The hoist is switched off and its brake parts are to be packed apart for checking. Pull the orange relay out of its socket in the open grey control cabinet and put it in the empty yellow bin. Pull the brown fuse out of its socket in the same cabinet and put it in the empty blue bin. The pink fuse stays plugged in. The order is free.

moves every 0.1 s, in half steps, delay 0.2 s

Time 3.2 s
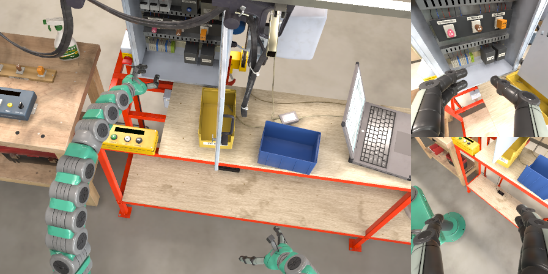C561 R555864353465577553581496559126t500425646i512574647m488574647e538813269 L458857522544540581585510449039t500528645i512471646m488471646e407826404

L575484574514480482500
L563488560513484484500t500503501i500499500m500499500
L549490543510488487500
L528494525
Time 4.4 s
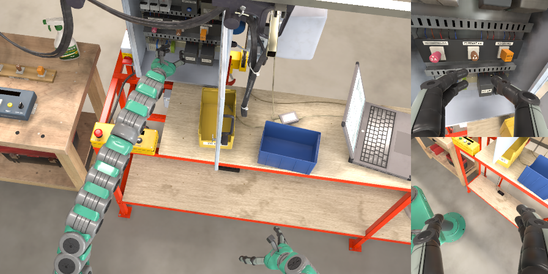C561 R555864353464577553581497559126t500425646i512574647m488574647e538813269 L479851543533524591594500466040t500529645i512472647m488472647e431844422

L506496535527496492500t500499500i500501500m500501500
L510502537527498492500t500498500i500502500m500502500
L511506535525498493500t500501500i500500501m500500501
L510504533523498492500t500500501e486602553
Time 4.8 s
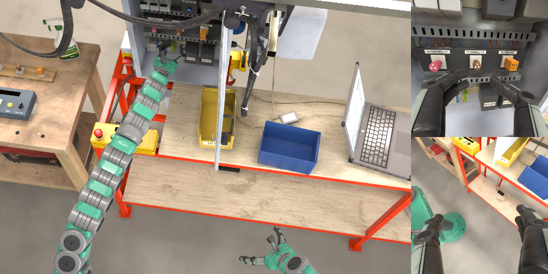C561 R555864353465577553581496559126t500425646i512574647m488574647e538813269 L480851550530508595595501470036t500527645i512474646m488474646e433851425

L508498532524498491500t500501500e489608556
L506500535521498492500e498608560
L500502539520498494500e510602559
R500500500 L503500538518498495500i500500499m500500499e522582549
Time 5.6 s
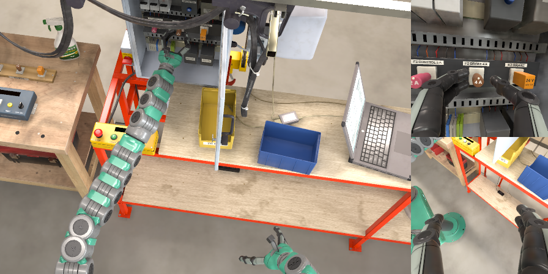C561 R555864353465577553581496559126t500425646i512574647m488574647e538813269 L483851563528482594596500471037t500528645i512474646m488474646e436881443

Lt500498500i500502500m500502500
Lt500495500i500504500m500504500
hold
R500500500 L500500500t500495500i500504500m500504500
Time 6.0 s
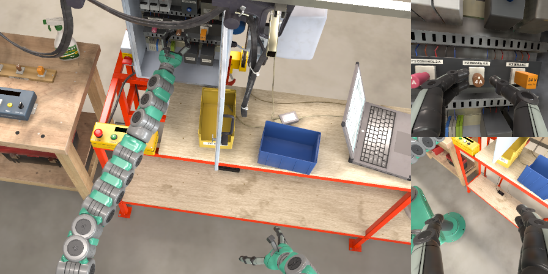C561 R555864353465577553581497559126t500425646i512574647m488574647e538813269 L483851564528481594596500472035t500526645i512474646m488474646e437884445

Lt500495500i500504500m500504500
Lt500495500i500504500m500504500
Lt500495500i500504500m500504500
Lt500495500i500504500m500504500
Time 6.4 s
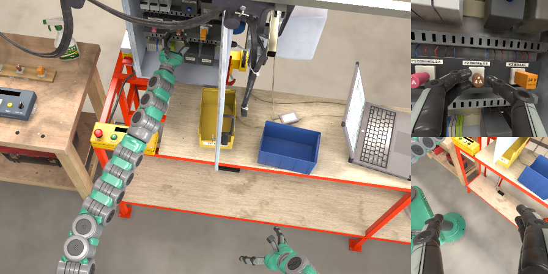C561 R555864353465577553581497559126t500425646i512574647m488574647e538813269 L483851564528481594596500472024t500520645i512479646m488479646e437884445

Lt500495500i500504500m500504500
Lt500495500i500504500m500504500
Lt500501500i500504500m500499500
L497500501i500504501m500499500
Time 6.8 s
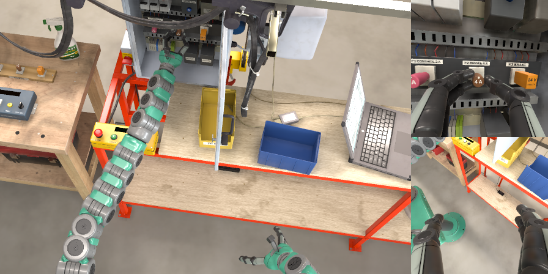C561 R555864353465577553581497559126t500425646i512574647m488574647e538813269 L484851564528481594596500472015t500515646i512484646m488483647e437884445

Li500504500
Li500505500
Lt500498500i500501500
Lt500491497i500505498m500506498
Lt500487495i500508496m500509497
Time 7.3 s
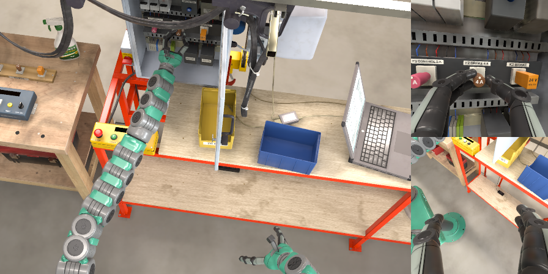C561 R555864353464577553581497559126t500425646i512574647m488574647e538813269 L483851564528481594596500472016t500517646i512488647m488482647e437884445

Li500509496
Lt500486494i500511495m500509497
Lt500484493i500513495m500510497
Lt500482492i500514494m500512496
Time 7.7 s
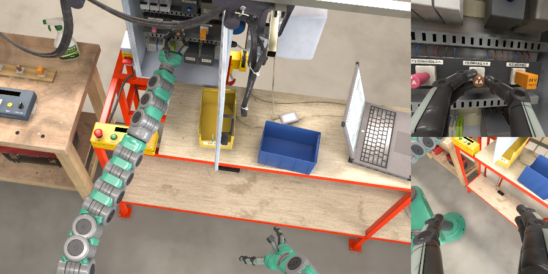C561 R555864353465577553581497559126t500425646i512574647m488574647e538813269 L483851564528481594596500472011t500515645i512488646m488485646e437884445

Lt500480490i500516493m500514495
Lt500478488i500517492m500515494
Lt500477487i500518491m500516493
Rt500502500i500498500m500498500 L499500497
Rt500505502i500496501m500496501 L497500486t500477488
Rt500502500i500498500m500498500 L496500474
Rt500503501i500498501m500498501 L496500470492498503500
R500500500t500510502i500493502m500493502 L502500470485498509500
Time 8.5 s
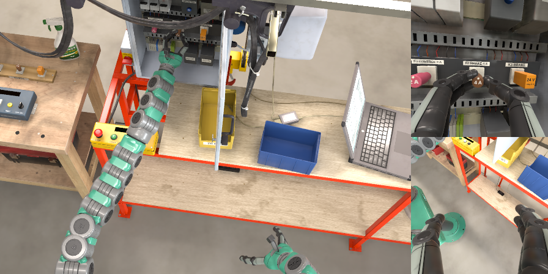C561 R555864354464577553581497559126t500428646i512571647m488571647e538813269 L483850562527481594596500472009t500513644i512489646m488485646e436885444

Rt500503499i500497499m500497499 L503498473480496511500
Ri500498499m500498499 L496494479477494512500e515388450
R500500500t500499498i500500498m500500498 L497496477473494512500e527384447
Rt500502499i500497499m500497499 L494492469468494513500e529388447
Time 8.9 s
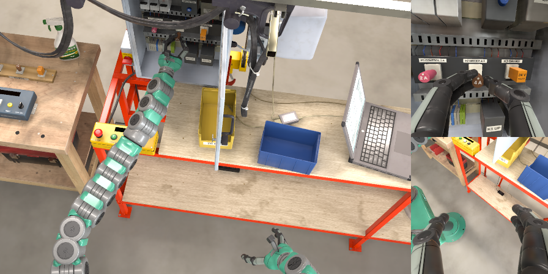C561 R555864353465577553581497559115t500434647i512566648m488566648e538813269 L483851557526492596597503474009t500513644i512489646m488485646e433876438

Rt500503500i500496500m500496500 L499488458465498511500
Rt500504500i500495500m500495500 L503492449462504507500
Rt500503500i500495500m500495500 L504494441460510502500t500479489m500518492
R500500500t500503500i500495500m500495500 L502492435462514497500
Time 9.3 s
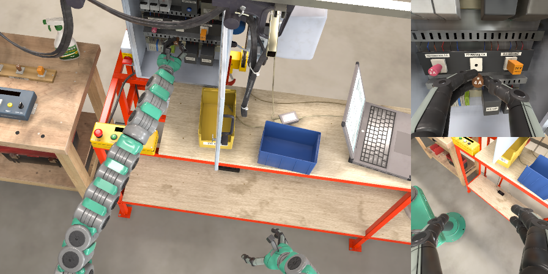C561 R555864353464577553581497559112t500435646i512564647m488564647e538813269 L482849550524513596597505475009t500513644i512489646m488485646e438855429

Rt500502500i500495500m500495500 L502490435465518491500
Rt500502500i500496500m500496500 L500492439469520487500
Rt500503500i500495500m500495500 L500490439470522483500
R500500500t500503500i500496500m500496500 L499486441473524482500
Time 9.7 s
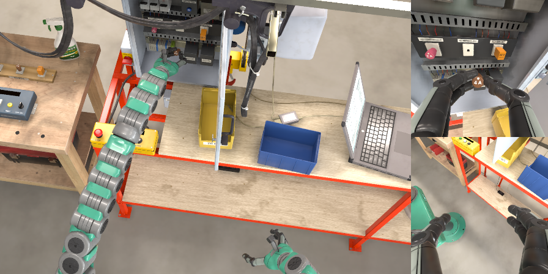C561 R555864353464577553581497559102t500439646i512558647m488558647e538813269 L482849537535535587593494465009t500513644i512489646m488485646e434841421

R499500502t500506500i500495500m500495500 L498494445473524482500
R497502507500498504500t500504500i500496500m500496500 L498494445473524482500
R493502517500496511500t500506500i500495500m500495500 L499494443473524482500
R491504526500496515500t500501500i500498500m500498500 L498492445474524480500
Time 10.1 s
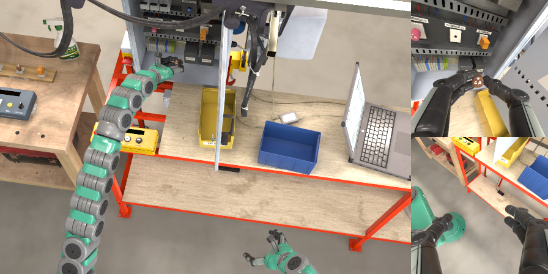C561 R555864354464577553581497559093t500443646i512553647m488553647e538813269 L483847524554544572584474453009t500513644i512489646m488485646e425833416

R488504534499496517500t500507500i500493500m500493500 L498494445474524480500
R486504538499494522500t500501500i500497500m500497500 L499496443474524480500
R485506539499494523500t500506500i500495500m500495500 L500496444473524482500
R483506540499492522500t500501500i500499500m500499500 L502498440473524482500
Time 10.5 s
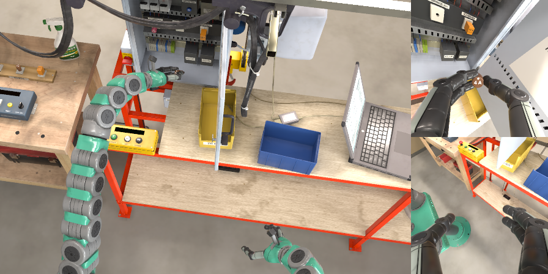C561 R552865359454572552579506561083t500448646i512548647m488548647e544815273 L483845511571546554570454446009t500513644i512489646m488485646e415830415

R481502540501494522500t500506500i500494500m500494500 L502500440476524481500
R480500541503494523500t500501500i500497500m500497500 L506500435476526481500
R478496545503496523500t500506500i500495500m500495500 L506498435475524483500
R475490548506498522500t500509500i500495500m500495500 L508498431473524482500
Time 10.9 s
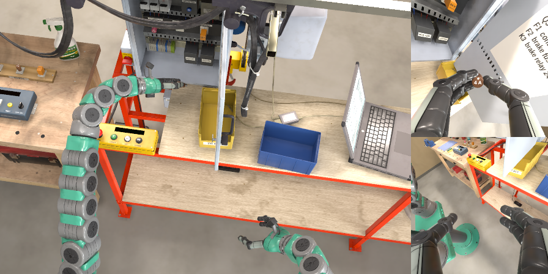C561 R548865368440563549574519565075t500452646i512544647m488544647e552819282 L485844497585542533553435445009t500513644i512489646m488485646e408830415

R471486546508498521500t500511500i500495500m500495500 L509498430474526480500
R469484546510500522500t500509500i500495500m500495500 L513502425476526481500
R469480547510500522500i500495500m500495500 L515504424475526483500
R467476547513500521500t500505500i500495500m500495500 L518504423475526483500
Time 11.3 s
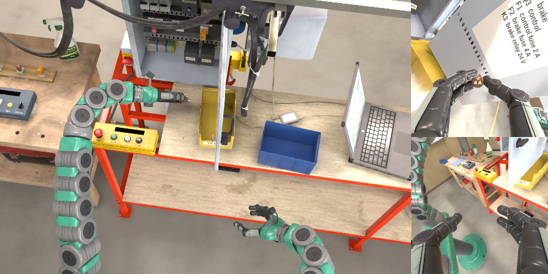C561 R542863378430551550568527568061t500461646i512539647m488539647e558824289 L487843481594533511533420450009t500513644i512489646m488485646e402832415

R467476547513502521500t500505500i500495500m500495500 L519504421475526483500
R465474546514504519500t500505500i500495500m500495500 L523506416475526483500
R465470546514504519500t500506500i500495500m500495500 L524504414477526482500
R465468546515506520500i500495500m500495500 L527506412477526482500
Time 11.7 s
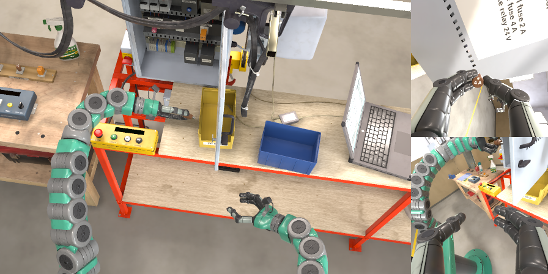C561 R535857388424536554564532570049t500467646i512534647m488534647e561828293 L491843463598519489514409461009t500513644i512489646m488485646e399834413

R467470547516506518500t500506500i500495500m500495500 L527508413477526483500
R466470544514504517500i500495500m500495500 L529510412477528483500
R466470544514506517500t500502499i500498500m500498500 L529508412477528482500
R465472541514506517500t500508498i500495499m500495499 L529508412479526484500
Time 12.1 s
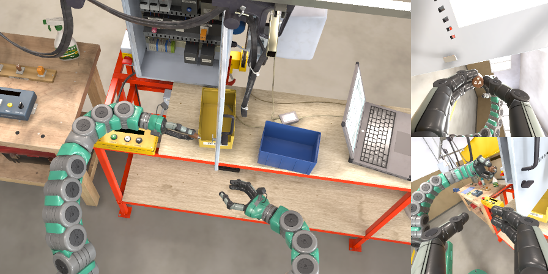C561 R528851398421520559562533572038t500473646i512528647m488528647e561833297 L497843443595502470494403475009t500513644i512489646m488485646e397838411

R471472537513506516500t500501500i500497500m500497500 L526506420480522485500
R479478528510504513500t500504499i500497499m500497499 L519506441485518489500
R487486520508504508500t500497501i500500501m500500501 L513508460490514493500t500480490m500519491
R491494511505502504500 L509508480494508498500
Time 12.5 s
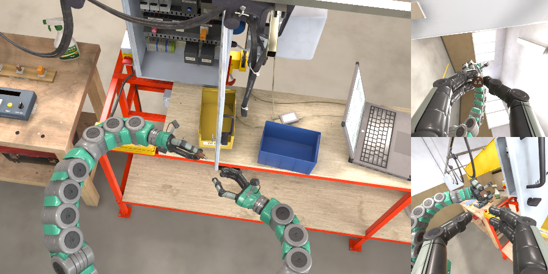C561 R521844406422506562560534573029t500478645i512524646m488524646e562837301 L502843425588484456478403491009t500513644i512489646m488485646e398843410

Lt500486494i500513495m500514494
L501504498t500487494i500512495m500513494
R500500500 L500502500
Lt500486494
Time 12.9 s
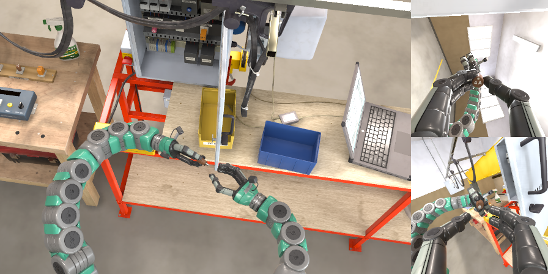C561 R520843408422502563560533573032t500476646i512524647m488524647e562839302 L504843421586481453476403495009t500513644i512489646m488485646e400846410

hold
R497500501t500501500i500498500m500498500
R490496509495500496500
R479494517491498490500i500498499m500498499
R473494521490498487500t500505499i500496499m500496499
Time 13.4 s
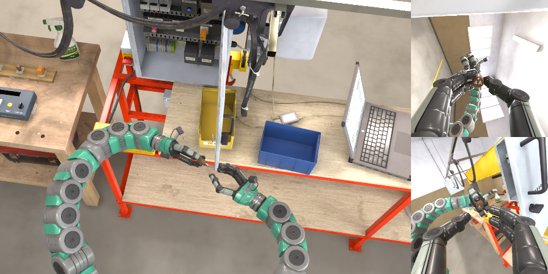C561 R520843408422502563560533573031t500476646i512524647m488524647e562839302 L504843421586481452476403495009t500514644i512489646m488485645e400846410

R471494522492500488500t500501500i500498500m500498500
R473496521t500504499i500497499m500497499
R477500518497500497500t500499500i500500501m500500501
R480502515i500501500m500501500
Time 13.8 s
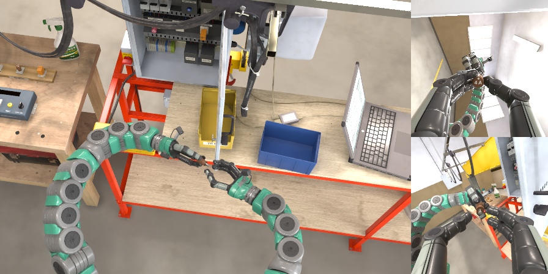C561 R515842412422512562562533571025t500479645i512521646m488521646e557832307 L504843421586481452476403495009t500514644i512489646m488485645e400846410

R483502514i500501500m500501500
R490502509
hold
hold
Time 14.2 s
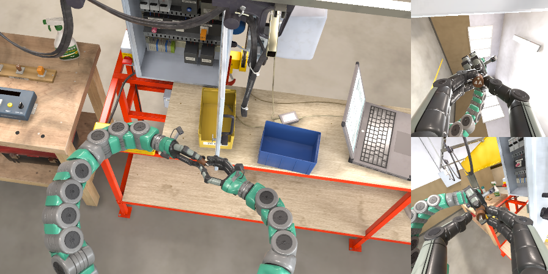C561 R510843416422514561562533571026t500478645i512521647m488521647e554830310 L504843421586481452476403495009t500514644i512489646m488485645e400846410

Rt500503500i500497500m500497500
Rt500504500i500496500m500496500
Rt500504500i500496500m500496500
Rt500504500i500496500m500496500
Rt500504500i500496500m500496500
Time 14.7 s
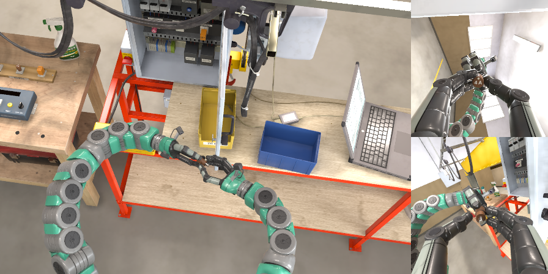C561 R510843416422514561562533571022t500480645i512519646m488519646e554830311 L504843421586481452476403495009t500514644i512489646m488485645e400846410

Rt500504500i500496500m500496500
Rt500504500i500496500m500496500
Rt500504500i500496500m500496500
Rt500499500i500496500m500495500
Rt500501500i500499500m500499500
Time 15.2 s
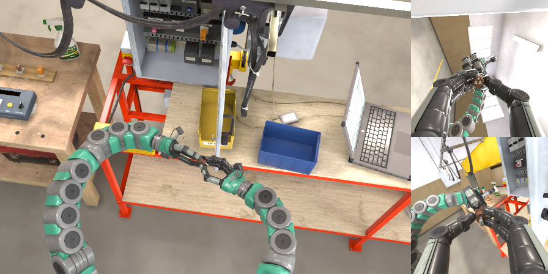C561 R510843416422514561562533571011t500486645i512513646m488513646e554830311 L504843421586481452476403495009t500514644i512489646m488485645e400846410

Rt500510496i500493497m500493497
Rt500521490i500487494m500487494
Rt500525486i500482491m500482491
Rt500523487
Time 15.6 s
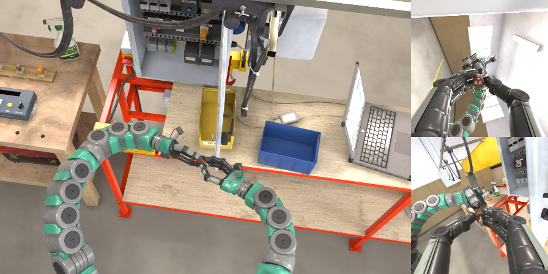C561 R510843416422514561562533571007t500487645i512512646m488512646e554830311 L504843421586481452476403495009t500514645i512489646m488485645e400846410

Ri500480491m500481491
Rt500522489
hold
Ri500480490
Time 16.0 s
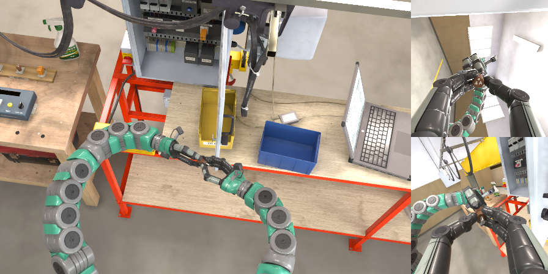C561 R510843416422514562562533571005t500489644i512512647m488512646e554830311 L504843421586481452476403495009t500514645i512490646m488485645e400846410

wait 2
Lt500490496i500508497m500510496
Lt500497499i500502499m500503499
Lt500501500i500499500m500499500
Lt500501500i500499500m500498500
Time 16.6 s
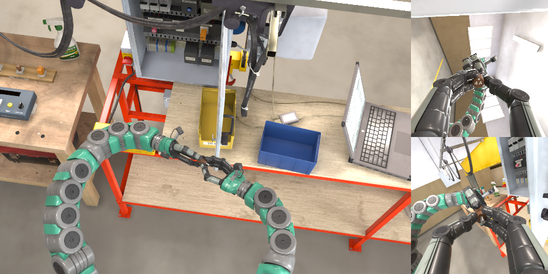C561 R510843416422514562562533571005t500490644i512512647m488511646e554830311 L504843421586481453476403495010t500514645i512490646m488485645e400846410

Lt500502500i500498500m500498500
Lt500502500i500497500m500498500
Lt500506500i500491500m500494500
Lt500506500i500488501m500492501
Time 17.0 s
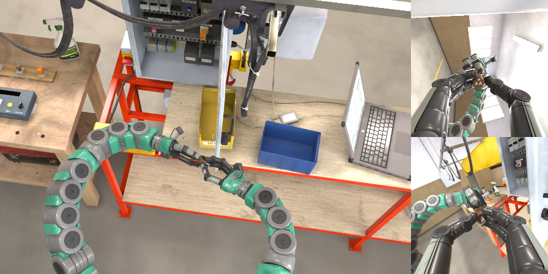C561 R510843416422514561562533571005t500490644i512512647m488511646e554830311 L504843421586481452476403495014t500517645i512488646m488482646e400846410

Li500491501m500494501
Lt500503500i500496501m500498501
R503498497 L497502503t500502500i500498500
R514496488 L480504515t500502500m500501500
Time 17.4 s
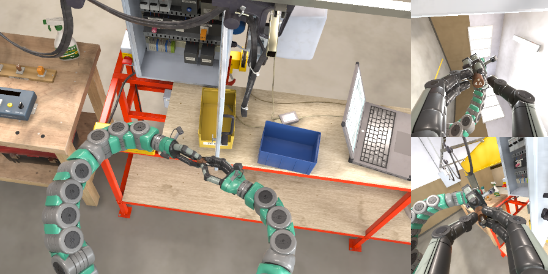C561 R510843416422514561562533571005t500490644i512512647m488512646e554830311 L504843421586481452476403495029t500522645i512478646m488475646e400846410

R528496480500502500500 L468506530502498501500t500502500i500498500m500500499
R542500483496506498500 L464508548509492504500m500499500
R551504494491508496500t500520489i500479489 L470508559518486508500m500499500
R557508505485512494500 L481506559524482510500
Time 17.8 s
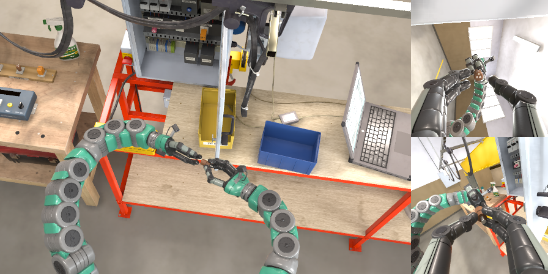C561 R514842413423514562563533570005t500490644i512512647m488512646e555830308 L499844425586482453477403494031t500525645i512476646m488476646e398847411

R557512514483516493500 L495504552527480514500
R557516525482520490500 L499502552529478515500
R554518532482520490500 L502504551529476515500t500501500
R555518535480522491500 L501504548529476513500
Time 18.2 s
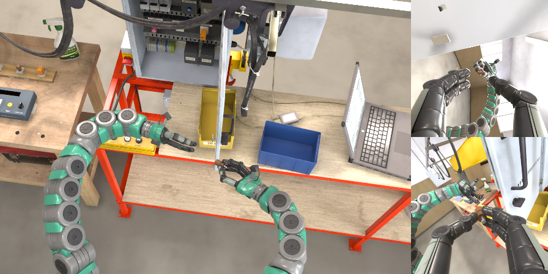C561 R526844415430524567571537560005t500490644i512512647m488511646e555827307 L496846438593497463487404475033t500525645i512476647m488475646e396843412

R555520535480522491500 L501504548529478513500
R553520534481522489500 L501502553530476515500
R553518534481524489500 L503502554530476515500
R554518536481524489500 L502500555530478515500
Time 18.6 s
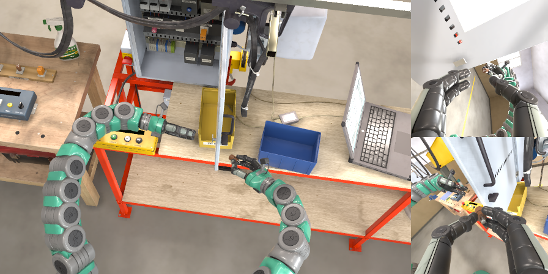C561 R538849422442538572581539544005t500490644i512512647m488511646e552822313 L496848449597512478501411455033t500526645i512476647m488475646e396837410

R554522536481524489500 L502502560529478515500i500499500
R553524538482524490500 L504502561530478515500
R553522538483524488500 L503502563530478515500
R555526539483524488500 L504500567530478515500
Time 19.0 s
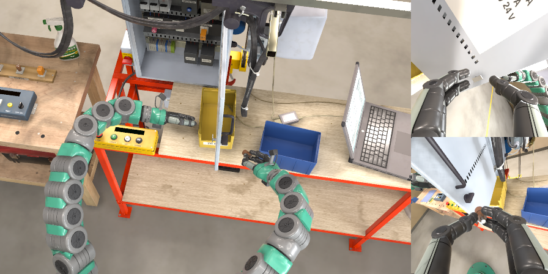C561 R549853429457553574589538525004t500490644i512511646m488511646e549818321 L497848462597526497518423438034t500526645i512475647m488475646e399832408

R554530541485526489500 L505500570530478515500
R553530543488526488500 L507500575530478515500
R553530543488526486500 L507500575530480517500t500501500m500499500
R553536543489526484500t500520490m500480490 L508500577529480519500
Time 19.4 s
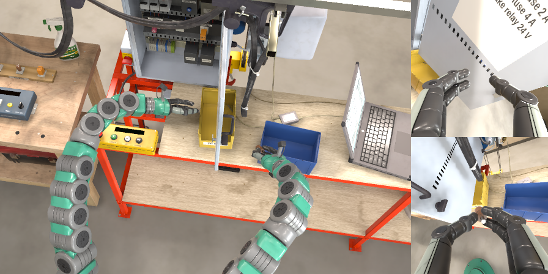C561 R561859438474564573594533505004t500490644i512511646m488511646e546817332 L497849477592535517536441427034t500526645i512475647m488475646e405829407

R551540544489528484500 L507498579531480518500
R553540545492528483500 L506498581531480518500
R550542546494528484500 L508504582531480518500
R550544546496526483500 L508504582532480516500
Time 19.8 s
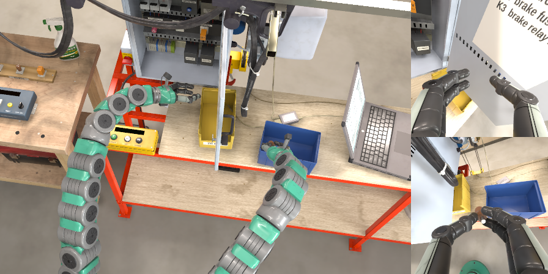C561 R573866447494571570596522485004t500490644i512511646m488511646e543819343 L498848493584541536552463423035t500527645i512475647m488475646e414829410

R549544547497526481500 L505500579532480516500i500499500
R546546546499526482500 L504506576530480515500
R545546548500526480500 L505508574532480516500
R544548545500526480500 L502508571533480514500
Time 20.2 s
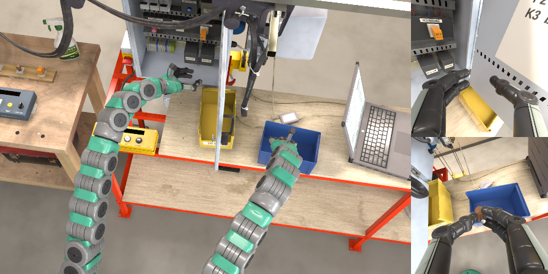C561 R583875456515574566594510467004t500490644i512511646m488511646e540824354 L499849511572542555565487425036t500527645i512474647m488474646e423832415

R546548546500526480500 L503510569534480512500
R544548545502526481500 L502516566534480512500
R540548543502524481500 L501520564533480514500m500499500
R536544542502522481500 L498518560534480512500
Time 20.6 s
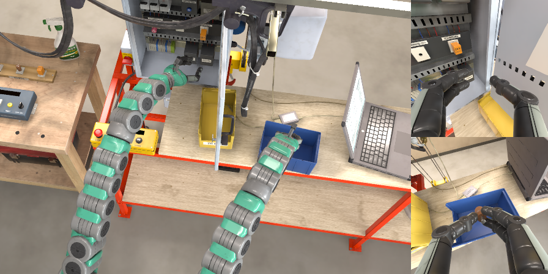C561 R593885466536571561587498451004t500490644i512511646m488511646e537833366 L499851526560534572574510434036t500527645i512474647m488474646e431838418

R533540538503520484500 L499514552530482511500
R527530529503514488500 L500510539523488508500
R517520521501510492500 L501506527515492505500
R511514509 L501504513510496502500
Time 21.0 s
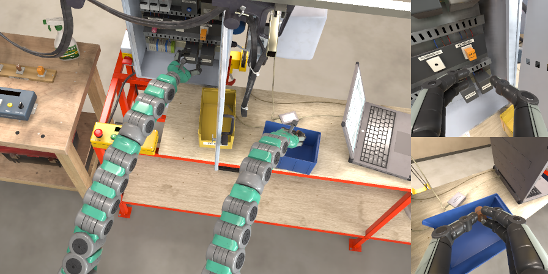C561 R601893474553565554578489438004t500490644i512511646m488511646e537846377 L498854538548523585580530447036t500527645i512474647m488474647e437845422

R505506504 L502504505506498502500
R501500503501500498500 L499502502
R499500502
hold
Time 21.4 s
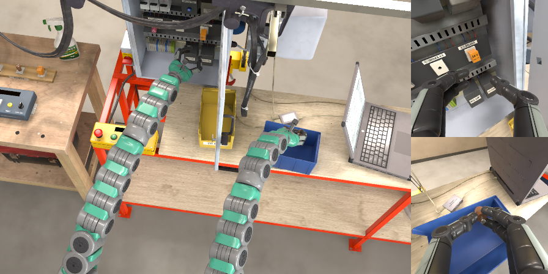C561 R603895476556564553575487436004t500490644i512511646m488511646e538851381 L499854541545519587580534451036t500527645i512474647m488474647e439849423

hold
R501512503498506504500 L503500508505498498500
R503526503495514507500 L506500516513498495500
R505542509492520509500e517548542 L511500524520498494500
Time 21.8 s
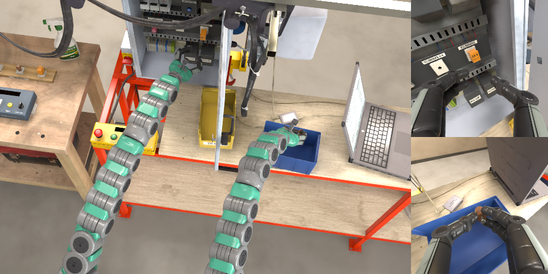C561 R603895476556564552575487435004t500490644i512511646m488511646e538851381 L498854541545518587580534452036t500527645i512474647m488474647e440849423

R508552508488524512500e516554555 L510500528525498493500
R507536505492518508500 L509500519518498495500
hold
hold
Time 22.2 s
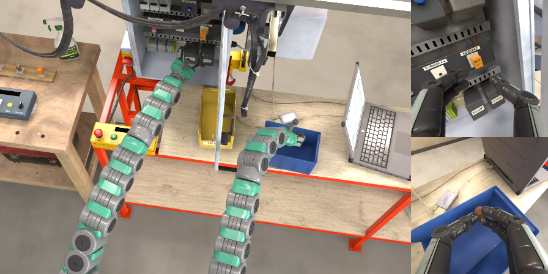C561 R604904477558571540566488426004t500489644i512511646m488511646e541859389 L500854546544505590583537458036t500527645i512474647m488474647e442854426

R500504500 L497500501503500499500
R503522503497506503500e502522520 L504502511508498497500
R506538507492514508500e506548542 L507502518515498496500
R508552508492518509500e506574557 L509504524519498495500
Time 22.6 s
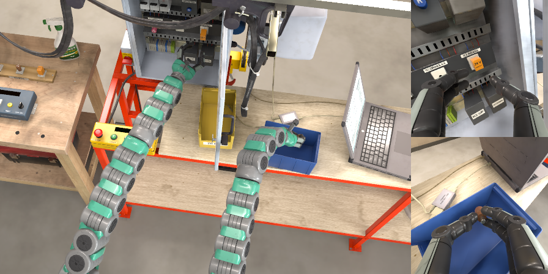C561 R604905477558571538565487425004t500489644i512511646m488511646e541862391 L501853547544501590583538459036t500527645i512474647m488474647e443856427

R509560508495516507500e498566549 L509500530523496492500
R515580506496512505500e502562536 L517502531526496491500
R510580507497508503500e504546521 L515498531526496491500
R509570504 L515504526522498494500
